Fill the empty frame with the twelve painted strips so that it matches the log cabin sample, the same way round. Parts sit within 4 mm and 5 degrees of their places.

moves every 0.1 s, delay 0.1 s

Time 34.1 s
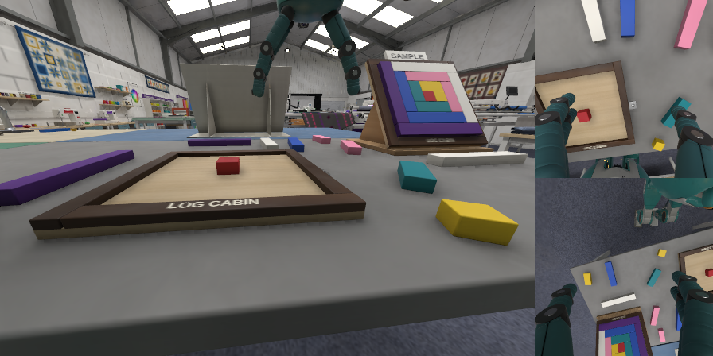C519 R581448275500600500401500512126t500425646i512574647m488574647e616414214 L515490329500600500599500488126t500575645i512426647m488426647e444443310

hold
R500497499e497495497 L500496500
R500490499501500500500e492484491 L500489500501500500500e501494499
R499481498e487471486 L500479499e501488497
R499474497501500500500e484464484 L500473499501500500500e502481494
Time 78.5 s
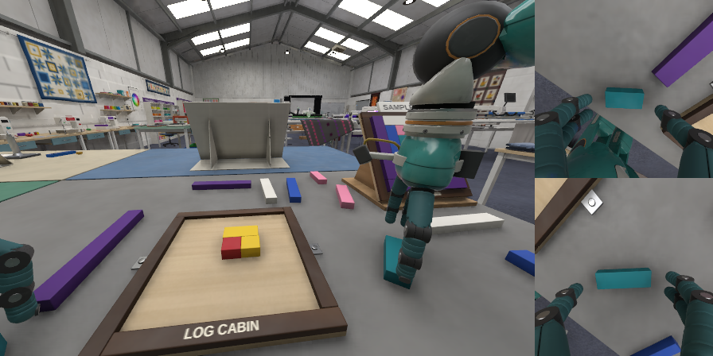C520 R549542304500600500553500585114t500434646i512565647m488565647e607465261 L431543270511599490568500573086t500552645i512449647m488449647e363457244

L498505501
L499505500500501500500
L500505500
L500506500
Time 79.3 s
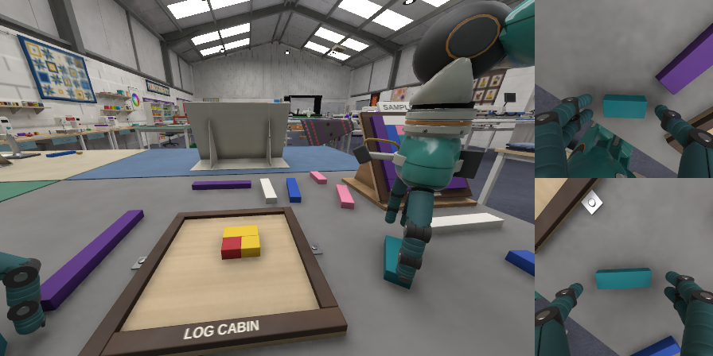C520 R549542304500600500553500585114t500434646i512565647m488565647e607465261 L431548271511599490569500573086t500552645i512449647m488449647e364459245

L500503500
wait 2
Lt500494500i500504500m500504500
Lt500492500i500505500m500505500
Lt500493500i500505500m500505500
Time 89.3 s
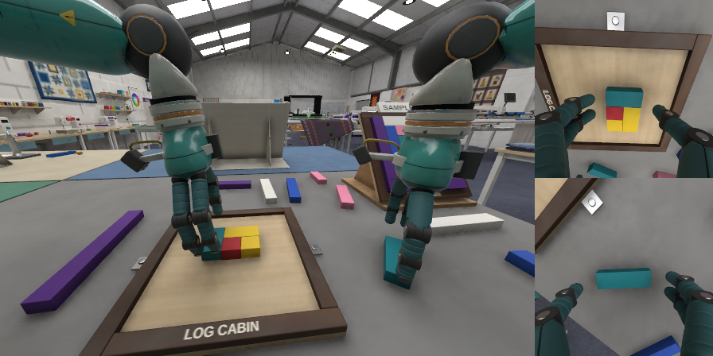C520 R549542303500600500553500585114t500434646i512565647m488565647e607465261 L477540310515599502491500600079t500549646i512453647m488453647e398472285

L499499500500502500500t500494500i500506500m500506500
L498497501500504500500i500511500m500510500
L496494501501508500500i500510500
L495491501501513500500t500496500i500505500m500505500
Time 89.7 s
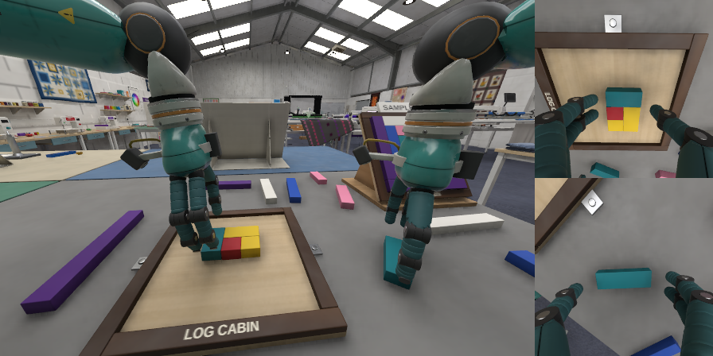C520 R549542303500600499553500585114t500434646i512565647m488565647e607465261 L477539310515599501496499600068t500544646i512459647m488459647e398471285

L493488501501516501500t500496500i500502500m500503500
L490485502502517501500t500496500i500501500
L485485502502517501500t500498500i500503500m500502500
L481486501502518501500t500495499i500506499m500505499
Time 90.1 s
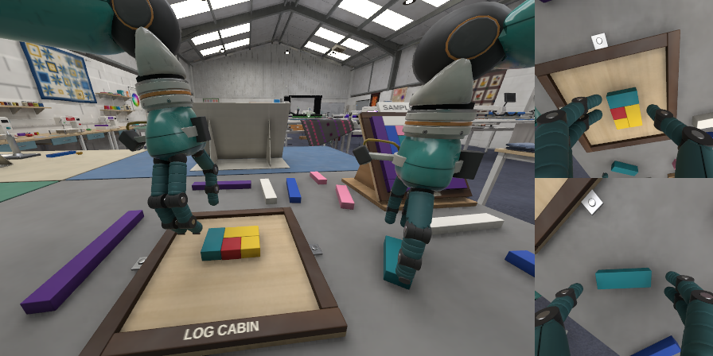C520 R549542303500600500553500585114t500434646i512565647m488565647e607465261 L473533311514599500520497598061t500540646i512462647m488463647e396469283

L479488501502518501500t500498500i500502500m500502500
L478490501501518501500t500499500i500499500m500499500
L477493501501518501500
L477494500502518501500
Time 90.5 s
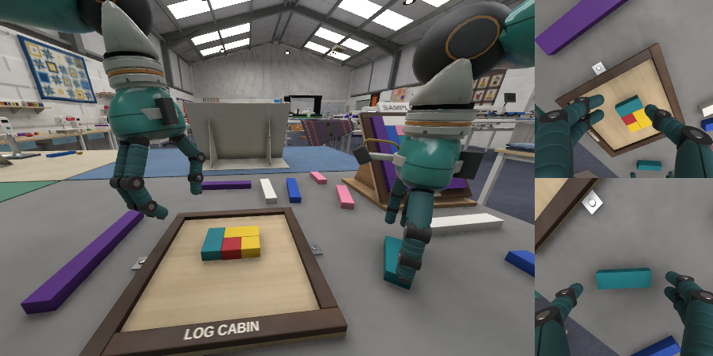C520 R549542304500600500553500585114t500434646i512565647m488565647e607465261 L463528311513599499546495589056t500538645i512465647m488464647e390465279

L476495499502518502500
L476495499501517502500
L476495500501517502500
L476494502502518502500
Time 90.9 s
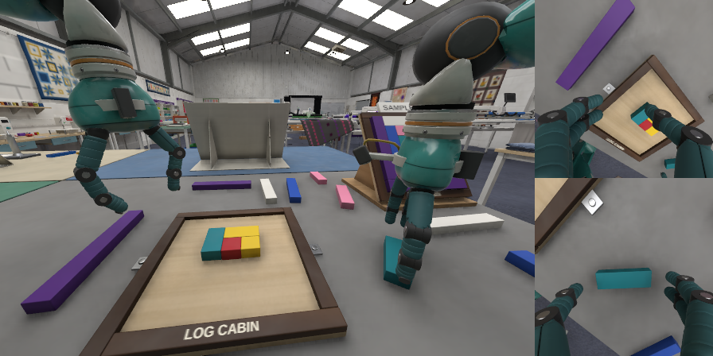C520 R549542303500600500553500585114t500434646i512565647m488565647e607465261 L453526311510599498568494573057t500538645i512464647m488463647e384463274

L476494502502518502500
L475495501501518503500
L475495500501518503500e490492488
L476495500501518502500
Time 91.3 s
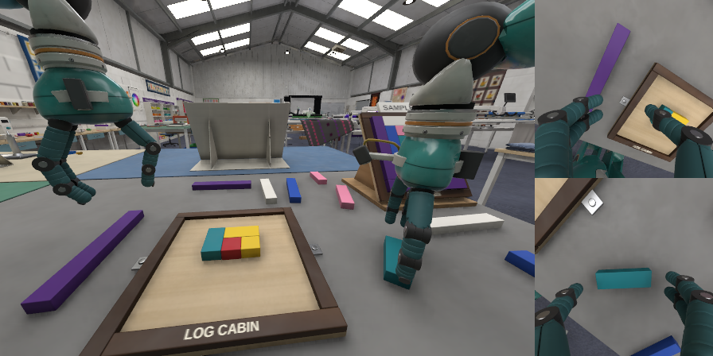C520 R549542303500600500553500585114t500434646i512565647m488565647e607465261 L442524312506600498585496552058t500538645i512464647m488463647e379462269

L478495500502518502500
L481496500502517503500
L485498499501516503500
L489499500501514503500
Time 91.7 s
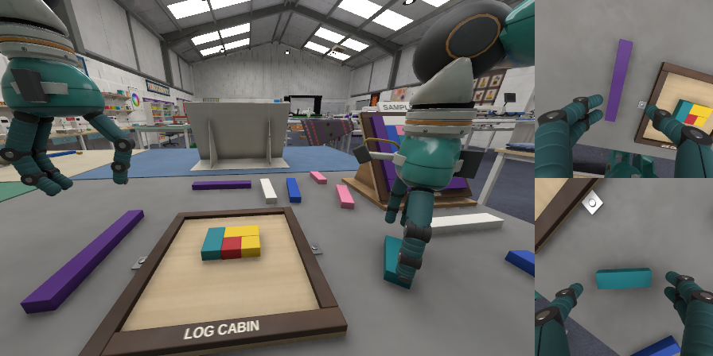C520 R549542304500600500553500585114t500434646i512565647m488565647e607465261 L433521312502600500596498527058t500538645i512464647m488463647e375459264

L492499500501510502500
L495499500500505501500
L498499501500502500500
hold
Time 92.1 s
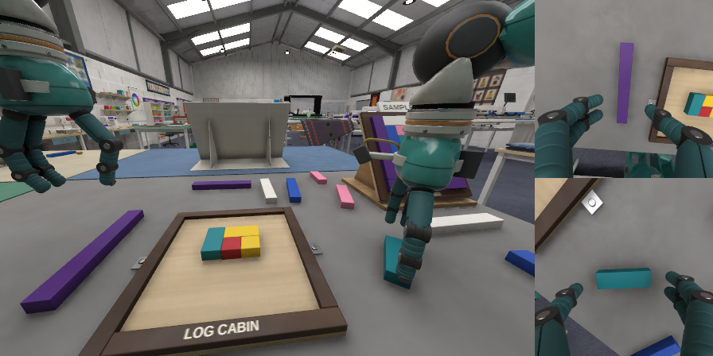C520 R549542303500600500553500585114t500434646i512565647m488565647e607465261 L429521312500600500599500515058t500538645i512464647m488463647e374458262

L500500500
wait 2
R500503500
R500505500
R500506500
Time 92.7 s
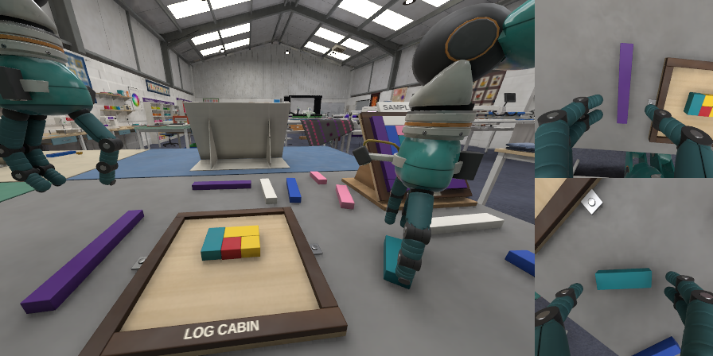C520 R549543303500600499553501585114t500434646i512565647m488565647e607465261 L429521312500600500599500514058t500538645i512464647m488463647e373458262

R500506501
R500506501
R500505500
R500505499
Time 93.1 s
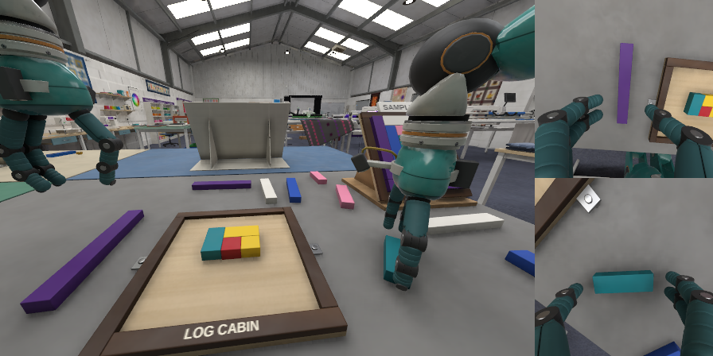C520 R549545304500600499553500585114t500434646i512565647m488565647e607467262 L429521312500600500599500514058t500538645i512464647m488463647e373458262

R500506499
R500506500
R500506501
R500505501
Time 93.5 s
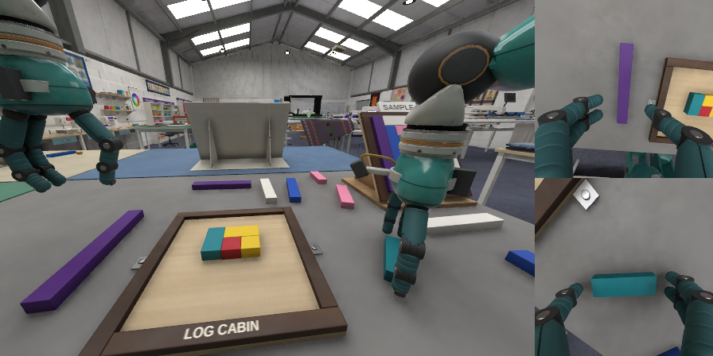C520 R548548304500600499553501585114t500434646i512565647m488565647e607468262 L429521312500600500599500514058t500538645i512464647m488463647e373458262

R500505500
R500503500
hold
hold
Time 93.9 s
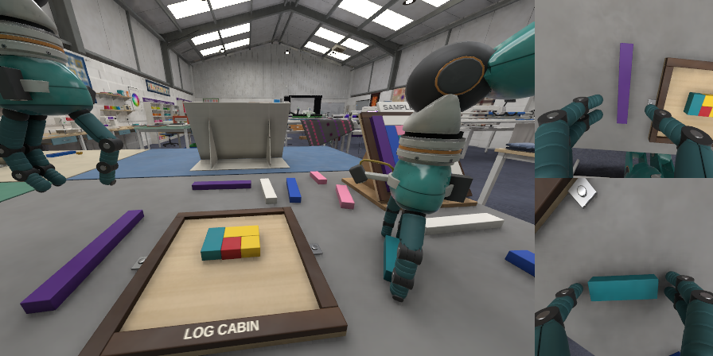C520 R548550304500600500553500585110t500436646i512563647m488563647e606469262 L429521312500600500599500514058t500538645i512464647m488463647e373458262

R500500500t500505500i500497500m500496500
Rt500506500i500496500m500495500
Rm500495500
Ri500496500m500495500
Rt500501500i500496500m500495500
Rt500501500i500496500m500495500
Rt500502500i500496500m500495500
Rt500503500i500496500m500495500
Rt500503500i500496500m500495500
Rt500503500i500496500m500495500
Rt500504500i500496500m500495500
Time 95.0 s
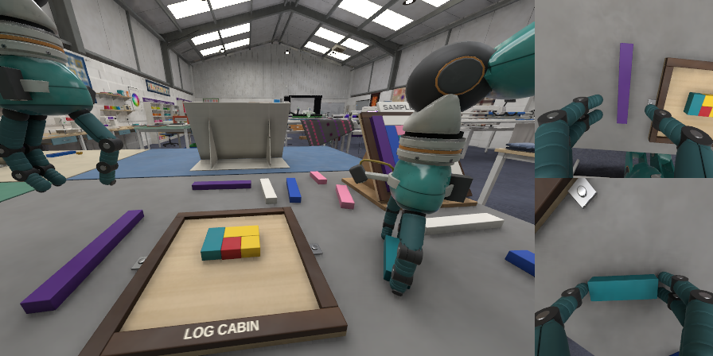C520 R549550304500600499553500585093t500443646i512554647m488551646e607469262 L429521312500600500599500514058t500538645i512464647m488463647e373458262

Rt500504500i500496500m500495500
Rt500504500i500496500m500495500
Rt500499500i500496500m500499500
Ri500496500
Ri500495500
Rt500505500i500499500m500498500
Rt500510500i500497500m500494500
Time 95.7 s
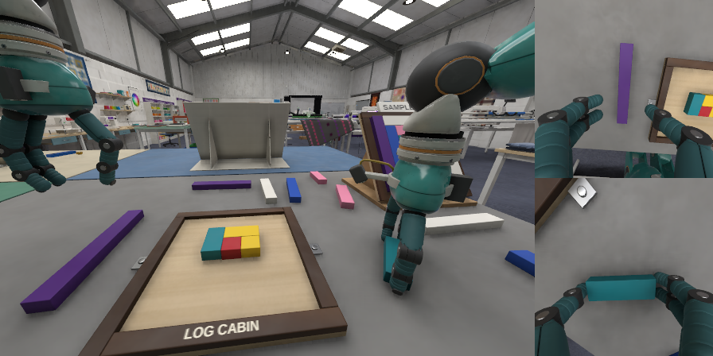C520 R549550304500600499553500585087t500444646i512549647m488549646e607469262 L429521312500600500599500514058t500538645i512464647m488463647e373458262

Rt500515500i500494500m500491500
R500499500t500514500i500491500m500490500
R500496500t500514500i500490500m500488500
R500491500500501500500
R500483500500502500500
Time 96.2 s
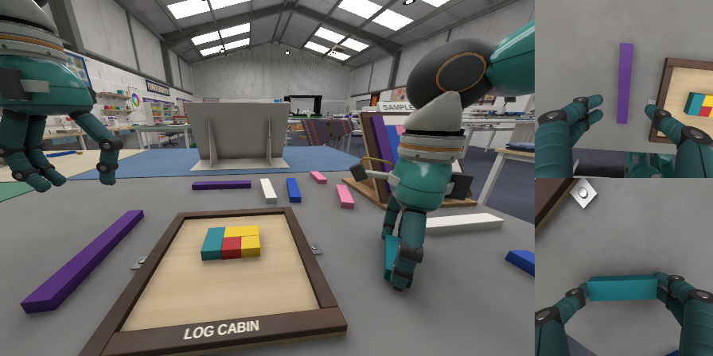C520 R548548304500600499553501585085t500447645i512549647m488548646e607469262 L429521312500600500599500514058t500538645i512464647m488463647e373458262

R497477500500505500500i500490500
R484476499500510500500
R469480497500514500500
R459487496499516500500
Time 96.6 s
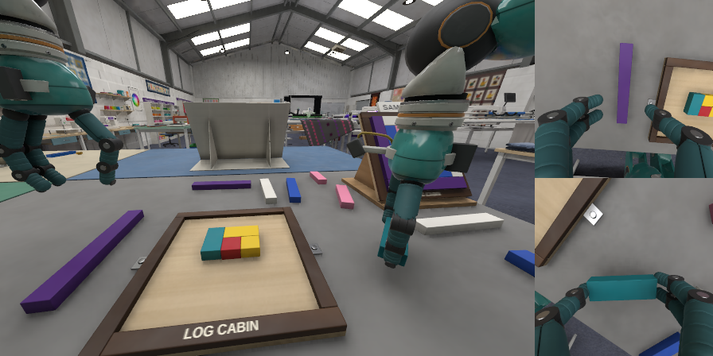C520 R544539303500600500562500578084t500447645i512548647m488548646e606464263 L429521312500600501599500514058t500538645i512464647m488463647e373458262

R455493497500517500500e468496520
R455496497500517500500
R455497497500517500500
R455498496500517500500
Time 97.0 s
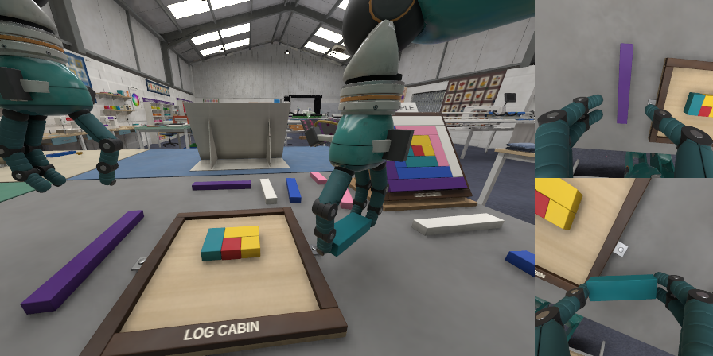C520 R524536302500600499580500560084t500447645i512548647m488548646e593463271 L429521312500600500599500514058t500538645i512464647m488463647e374458262

R455498497500517500500
R456500497500517501500
R456502496501517501500
R456503495501517500500
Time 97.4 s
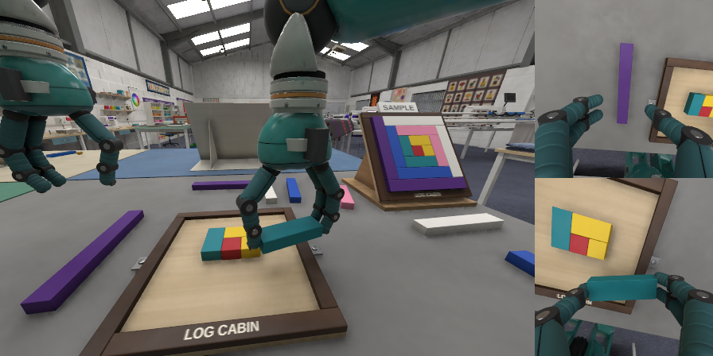C520 R505536301499600499593501537084t500447645i512548647m488548646e577464277 L429521312500600500599500514058t500538645i512464647m488463647e374458262

R459504496500517500500
R467509497500514500500
R478512499500510501500
R489512500500506501500
